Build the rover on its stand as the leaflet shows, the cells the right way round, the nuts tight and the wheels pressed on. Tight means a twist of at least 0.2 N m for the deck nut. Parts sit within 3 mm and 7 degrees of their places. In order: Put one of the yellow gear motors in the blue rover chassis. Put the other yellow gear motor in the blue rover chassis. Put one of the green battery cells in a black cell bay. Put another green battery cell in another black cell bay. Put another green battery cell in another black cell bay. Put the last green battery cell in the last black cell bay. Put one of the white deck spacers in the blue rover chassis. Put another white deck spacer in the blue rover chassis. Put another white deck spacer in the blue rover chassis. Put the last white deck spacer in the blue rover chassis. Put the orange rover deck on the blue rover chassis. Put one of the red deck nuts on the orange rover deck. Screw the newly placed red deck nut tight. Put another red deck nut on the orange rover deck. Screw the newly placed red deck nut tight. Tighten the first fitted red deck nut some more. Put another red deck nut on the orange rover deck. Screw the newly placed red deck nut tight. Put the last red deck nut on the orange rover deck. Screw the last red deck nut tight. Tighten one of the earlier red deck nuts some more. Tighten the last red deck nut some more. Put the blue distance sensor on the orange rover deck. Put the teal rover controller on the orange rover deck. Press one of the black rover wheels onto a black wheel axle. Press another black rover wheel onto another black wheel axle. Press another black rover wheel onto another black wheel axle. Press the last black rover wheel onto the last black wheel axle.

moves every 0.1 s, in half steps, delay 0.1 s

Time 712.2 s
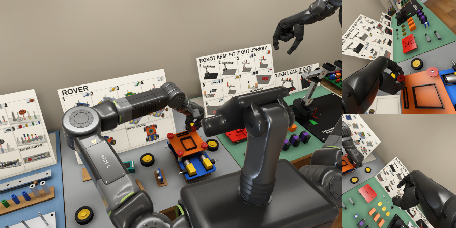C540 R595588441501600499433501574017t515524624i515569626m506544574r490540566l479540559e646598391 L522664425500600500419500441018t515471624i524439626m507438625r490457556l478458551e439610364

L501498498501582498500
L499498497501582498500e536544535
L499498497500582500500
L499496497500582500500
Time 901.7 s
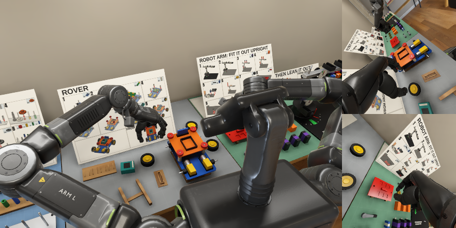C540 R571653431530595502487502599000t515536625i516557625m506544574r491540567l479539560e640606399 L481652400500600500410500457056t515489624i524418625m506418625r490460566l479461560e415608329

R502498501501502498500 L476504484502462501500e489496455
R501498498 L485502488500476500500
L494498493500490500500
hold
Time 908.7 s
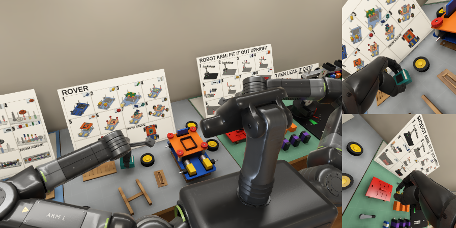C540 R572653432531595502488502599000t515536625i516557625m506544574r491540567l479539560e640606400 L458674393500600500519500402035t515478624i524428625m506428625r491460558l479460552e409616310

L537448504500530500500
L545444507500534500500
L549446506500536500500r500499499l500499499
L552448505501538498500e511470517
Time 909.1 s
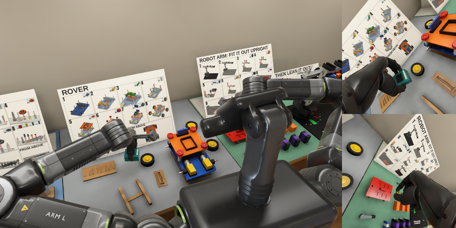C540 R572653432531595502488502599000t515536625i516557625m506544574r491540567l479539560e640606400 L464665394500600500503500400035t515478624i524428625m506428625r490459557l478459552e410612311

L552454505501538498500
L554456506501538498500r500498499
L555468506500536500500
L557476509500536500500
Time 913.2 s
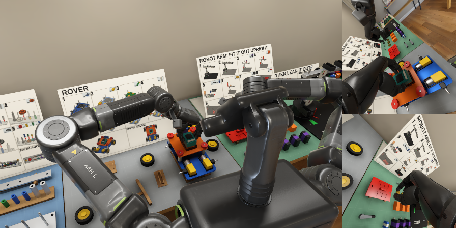C540 R572653432531595502488502599000t515536625i516557625m506544574r491540567l479539560e640606400 L516658406502600501408502462035t515478624i524428625m506428625r490457556l478458551e429608353

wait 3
L501500498
L499500497
L499502497t503478494i498513497
L499502497
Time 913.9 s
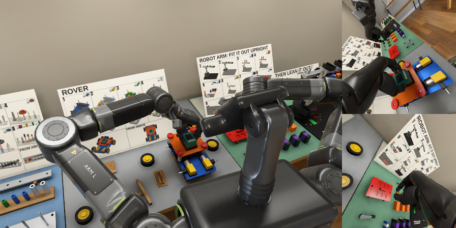C540 R572653432531595502488502599000t515536625i516557625m506544574r491540567l479539560e640606400 L516658406502600501408503462035t515478624i524428625m506428625r490457556l478458551e428609353

L501504498
L501504498
L499504497
L498504495
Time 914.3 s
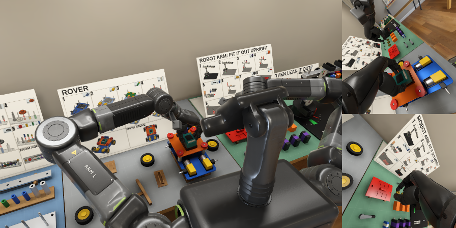C540 R572653432531595502488502599000t515536625i516557625m506544574r491540567l479539560e640606400 L516659406502600501408503462035t516478624i524428625m506428625r490457556l478458551e428609353

L498506495
L499504497
L501504498
L501504498
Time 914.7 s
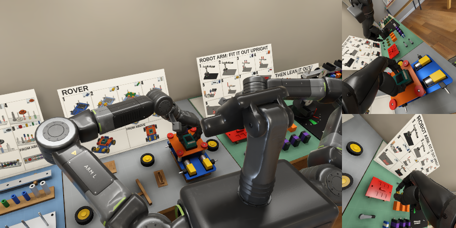C540 R572653432531595502488502599000t515536625i516557625m506544574r491540567l479539560e640606400 L516661406502600501408503462035t515478624i524428625m506428625r490457556l478458551e428610353

hold
L501500498
hold
hold
hold
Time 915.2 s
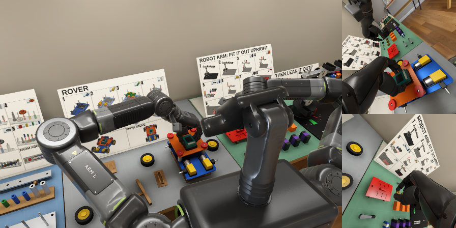C540 R572653432531595502488502599000t515536625i516557625m506544574r491540567l479539560e640606400 L516662406502600501408502462035t515478624i524428625m506428625r490457556l478458551e428610353

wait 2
L501500498
hold
L501502498
L501502498
L501504498
hold
L501506498
L501506498t501478494m500509497
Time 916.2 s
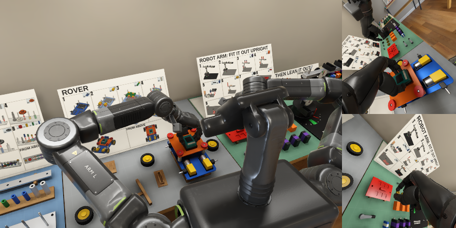C540 R572653432531595502488502599000t515536625i516557625m506544574r491540567l479539560e640606400 L516662406502600501408503462029t516475624i523432624m506431624r490457556l478458551e428610353

L501508498m500509498
L501510498
Li499510498
hold
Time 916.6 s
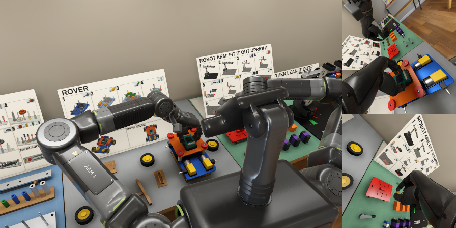C540 R572653432531595502488502599000t515536625i516557625m506544574r491540567l479539560e640606400 L517662406503600501408503461030t515476624i523432624m506431625r490457556l478458551e428611354

L499510497497500501500
hold
hold
hold
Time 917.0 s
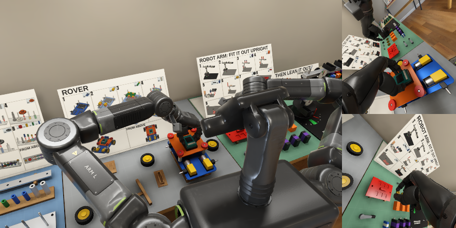C540 R572653432531595502488502599000t515536625i516557625m506544574r491540567l479539560e640606400 L516662406503600501408503461029t515476624i523432625m506431625r490457556l478458551e428611354

hold
Lt502477494
hold
hold
Li499511498m500510497
hold
hold
Lt502476493i499511497
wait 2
L500508496
L500506496
L500504496
hold
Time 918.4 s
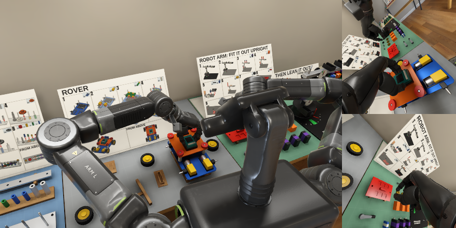C540 R572653432531595502488502599000t515536625i516557625m506544574r491540567l479539560e640606400 L516662406503600501408503461029t515476624i523432625m507431625r490457556l478458551e428611354

L498502495
L500500496
L500498496m499511496
hold
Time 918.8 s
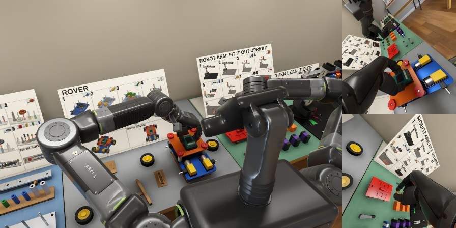C540 R572653432531595502488502599000t515536625i516557625m506544574r491540567l479539560e640606400 L516662406502600500408502461029t515475624i523432625m507431625r490457556l478458551e428611354

L499494497
L499492497
hold
hold
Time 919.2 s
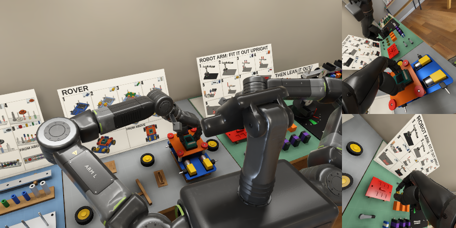C540 R572653432531595502488502599000t515536625i516557625m506544574r491540567l479539560e640606400 L516661406502600500408502461028t515475624i523432625m506431625r490457556l478458551e428610354

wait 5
Lt502480495i499510498m500510497
Lt501482495i499509498m500509497
L499496497t501483496m500508497
L499494497t501485496i499509498
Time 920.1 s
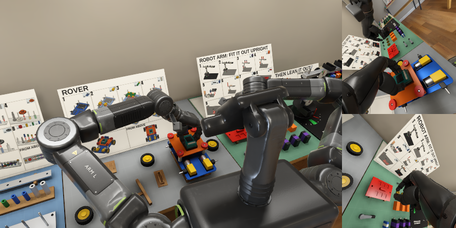C540 R572653432531595502488502599000t515536625i516557625m506544574r491540567l479539560e640606400 L516661406502600500408502461028t515474624i523431625m506431625r490457556l478458551e428610353

L499492497i499508498
L499492497t501486496
L499490497t501486497m500507498
L499490497
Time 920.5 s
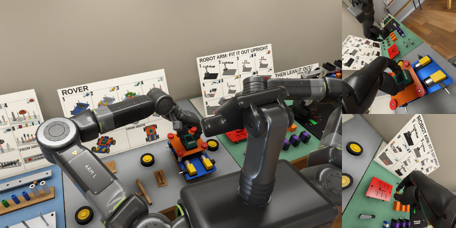C540 R572653432531595502488502599000t515536625i516557625m506544574r491540567l479539560e640606400 L516660406502600500408502461029t515475624i523432625m506431625r490457556l478458551e428610353

L497492497
L497494497
L499494497t501487497i499507498
hold
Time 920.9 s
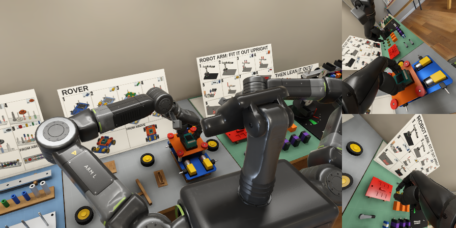C540 R572653432531595502488502599000t515536625i516557625m506544574r491540567l479539560e640606400 L516659406502600500408502461029t515475624i523431625m507431625r490457556l478458551e428610353

hold
hold
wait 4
L500498500
L500500500
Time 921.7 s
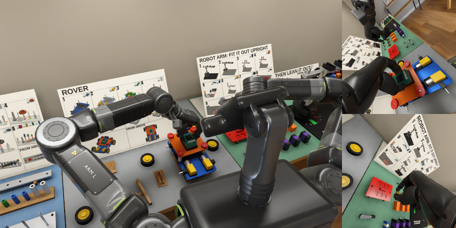C540 R572653432531595502488502599000t515536625i516557625m506544574r491540567l479539560e640606400 L516659406502600500408502461029t515475624i523431625m507431625r490457556l478458551e428610353

hold
L501502498
L501504498
L501506498
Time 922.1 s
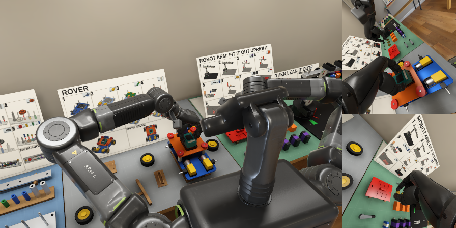C540 R572653432531595502488502599000t515536625i516557625m506544574r491540567l479539560e640606400 L516659406502600500408502461029t515475624i523431625m507431625r490457556l478458551e428610353

L499506497
L499504497
L499504497
L501504498
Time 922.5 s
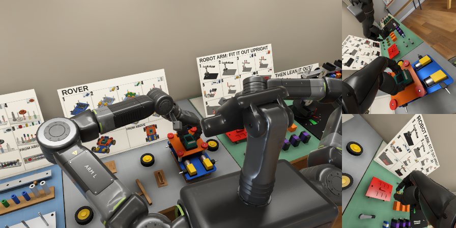C540 R572653432531595502488502599000t515536625i516557625m506544574r491540567l479539560e640606400 L516661406502600500408502461029t515475624i523431625m507431625r490457556l478458551e428610354

L501504498
hold
L499500497
L499500497
hold
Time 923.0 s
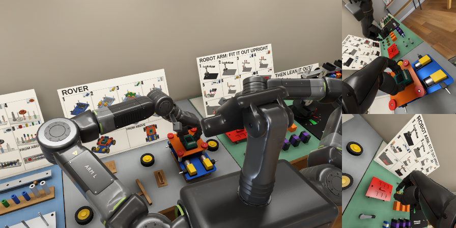C540 R572653432531595502488502599000t515536625i516557625m506544574r491540567l479539560e640606400 L516662406502600500408502461029t515475624i523432625m507431625r490457556l478458551e428611354

hold
Lt500493499i500503500m500503499
Lt500501500i500501500m500501500
Li500499500m500499500
Lt500501500i500498500m500498500
Lt500501500i500497500m500497500
Lt500502500i500497500m500497500
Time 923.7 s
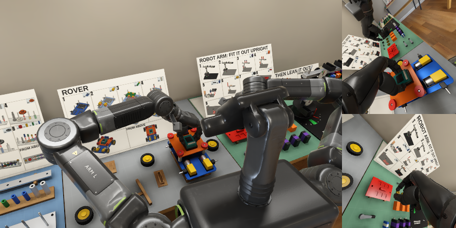C540 R572653432531595502488502599000t515536625i516557625m506544574r491540567l479539560e640606400 L516662406502600500408502461032t515477625i524430625m507430625r490457556l478458551e428611354

Lt500508500i500492500m500492500r500502504l500501503
Lr500503506l500501504
Lr500502507l500501504
Lr500501506l500501505
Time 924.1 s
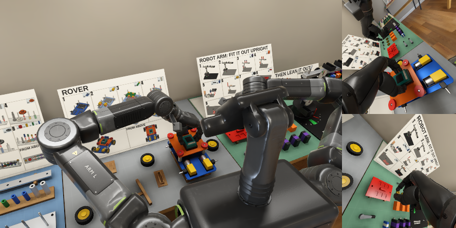C540 R572653432531595502488502599000t515536625i516557625m506544574r491540567l479539560e640606400 L516662406502600500408502461046t515483625i524423625m507422625r490459559l478459553e428611354

Lr500500504l500501504
Lr500500503l500501504
hold
hold
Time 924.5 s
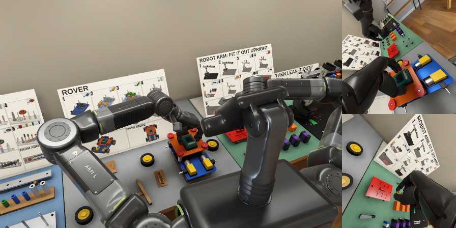C540 R572653432531595502488502599000t515536625i516557625m506544574r491540567l479539560e640606400 L516662406502600500408502461050t515486625i524421625m507421625r490459565l478460559e428611354

hold
L501494498e501492498
L498490499
L498486499
L499484497
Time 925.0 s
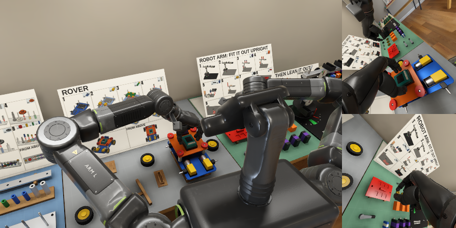C540 R572653432531595502488502599000t515536625i516557625m506544574r491540567l479539560e640606400 L516661406502600500408502461050t515486625i524421625m507421625r490459566l478461559e429610354

L499482497
L498482499
L498484499
L498488499
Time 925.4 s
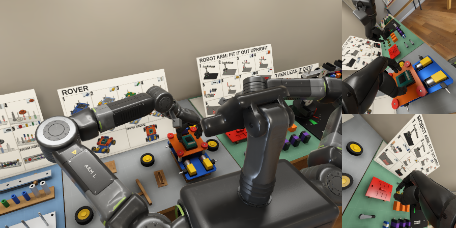C540 R572653432531595502488502599000t515536625i516557625m506544574r491540567l479539560e640606400 L516658406502600500408502461050t515486625i524421625m507421625r490459566l478461559e429609353

L499492497
hold
L501496498
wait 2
Lt500494500i500506500m499506500
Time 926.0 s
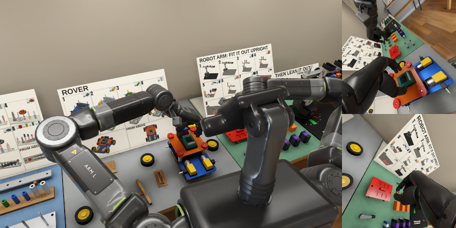C540 R572653432531595502488502599000t515536625i516557625m506544574r491540567l479539560e640606400 L516657406502600500408502461050t515486625i524421625m507421625r490459566l478461559e429609353

Lt500488500i500511500m499511500
Lt500488500i500512500m500512500
Lt500488500i500512500m500512500
Lt500489500i500511500m500511500
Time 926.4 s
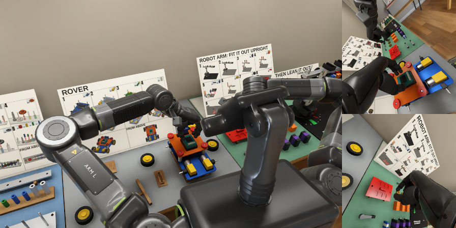C540 R572653432531595502488502599000t515536625i516557625m506544574r491540567l479539560e640606400 L516657406502600500408502461028t515475625i524432626m506432625r490459566l478461559e429609353

Lt500496499i500503499m500502499
Li500502500m500502500
Lt500499500i500501500
Lt500493498i500505499m500505499r500500499l501500499
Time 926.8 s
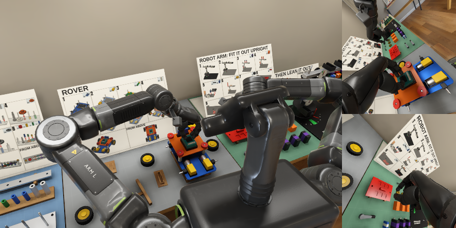C540 R572653432531595502488502599000t515536625i516557625m506544574r491540567l479539560e640606400 L516657406502600500408502461016t515469624i524438625m506438625r490459566l478461559e429609353

Lt500500501i500502500m500502500r500501500l501500500
Lt500499500m500501500
Lt500495499i499502500m500502499r500500499l500500499
Lt500499500i500501500m500501500r500500501l500500501
Lt500496499i500502499m500502499r500499500l499500500
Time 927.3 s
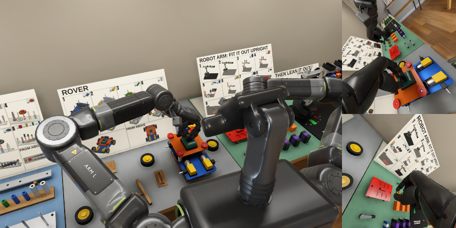C540 R572653432531595502488502599000t515536625i516557625m506544574r491540567l479539560e640606400 L516657406502600500408502461009t515465624i524441625m506441625r490460566l479461559e429609353

Lt500502501i501499500m500500501r500500501l500500501
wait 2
L499500497
L500500496
L500502496
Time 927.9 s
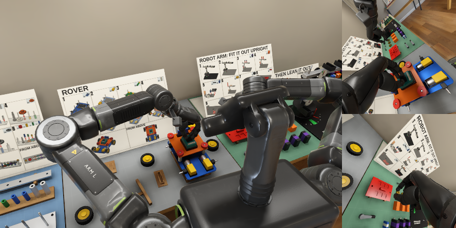C540 R572653432531595502488502599000t515536625i516557625m506544574r491540567l479539560e640606400 L516657406502600500408502461008t515465624i524442625m506442625r490460566l479461560e429609353

L500504496
L499506497
L501504498
L501504498
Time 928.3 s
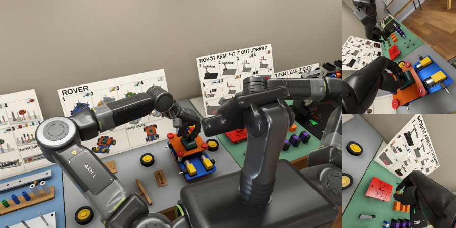C540 R572653432531595502488502599000t515536625i516557625m506544574r491540567l479539560e640606400 L516658406502600500408502461008t515465624i524442625m506442625r490460566l479461560e428609353

Lm500499500
L499504497
L499504497
L499506497
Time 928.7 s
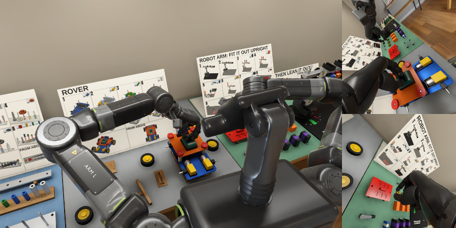C540 R572653432531595502488502599000t515536625i516557625m506544574r491540567l479539560e640606400 L516658406502600501408502461008t515465624i524442625m506442625r490460566l479461560e428609353

L499508497i499499501
L500510496m500498501
hold
L497514497m500498501
hold
L497516497i501497501
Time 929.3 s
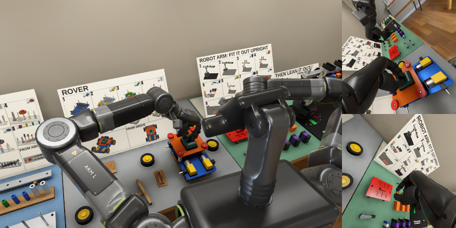C540 R572653432531595502488502599000t515536625i516557625m506544574r491540567l479539560e640606400 L517658406503600501408503461007t515465624i523443625m506442625r490460566l479461560e428610353

Lm500497501
L496516499i501496501
Lm501497502
Lt499500500
Li501496502
Li501495502
hold
Lm500497502
hold
Li501494502
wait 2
L499516497i501493501
L499514497m500497502
